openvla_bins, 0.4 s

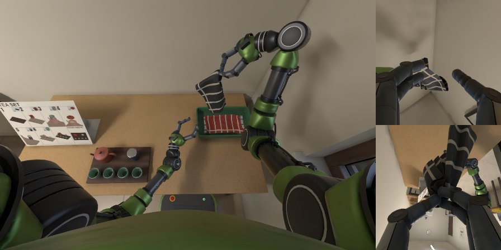R 134 -210 577, -66 47 59, 36 88 -31, 0, tips 0 -4 140, 12 8 144, -12 7 144. L 23 -8 790, 69 -73 -2, -67 -64 37, 45, tips 0 32 145, 12 -31 147, -12 -31 147. Base. Camera 1655, 0 -48 -88

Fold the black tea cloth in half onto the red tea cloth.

136 124 130 128 128 128 0 128 128 128 128 128 128 128 128 128 147 120 125 137 145 134 94 128 129 128 128 128 128 128 128 128 128 128 128
